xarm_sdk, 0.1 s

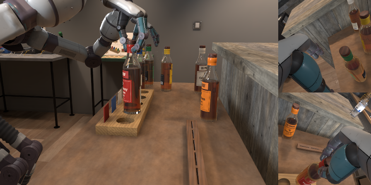R 734 -424 274, 0 0 -100, 85 -52 0, 16, tips 22 39 153, 31 75 154, 6 77 155. L 782 287 237, 0 0 -100, -100 0 0, 119, tips 21 14 152, 30 -130 154, 6 -130 154. Camera 765 -1247 335, -1 97 -25, 100 1 0
right.set_servo_cartesian([734.4, -424.2, 274.2, 179.8, -0.2, 58.5])
right.set_gripper_position(117)
right.move_thumb(22.1, 39.2, 152.5)
right.move_index(30.5, 75.4, 154.3)
right.move_middle(5.8, 76.7, 154.6)
left.set_servo_cartesian([781.6, 286.8, 236.9, 179.9, 0.0, -90.0])
left.set_gripper_position(850)
left.move_thumb(21.3, 13.6, 151.9)
left.move_index(29.9, -129.6, 153.6)
left.move_middle(5.8, -130.1, 154.5)

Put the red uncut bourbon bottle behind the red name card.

right.set_servo_cartesian([725.6, -430.7, 276.8, 180.1, 0.0, 52.2])
right.set_gripper_position(12)
right.move_thumb(24.6, 69.9, 140.3)
right.move_index(29.2, 55.3, 145.9)
right.move_middle(6.7, 63.6, 148.7)
left.set_servo_cartesian([781.0, 287.1, 237.6, 180.0, 0.0, -90.0])
